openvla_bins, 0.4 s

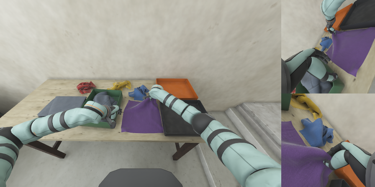R 81 50 773, 0 72 69, -5 -69 72, 0, tips 13 36 102, 17 46 104, 3 46 104. L -136 136 539, 0 71 70, -34 66 -67, 42, tips 13 -12 104, 18 -67 105, 4 -67 105. Base. Head 0 40. Camera 1428, 0 -71 -70

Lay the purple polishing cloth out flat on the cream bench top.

127 135 142 129 124 123 0 128 129 128 128 128 128 128 128 128 128 128 128 128 128 128 134 128 128 128 128 128 128 128 128 128 128 128 128 128 128
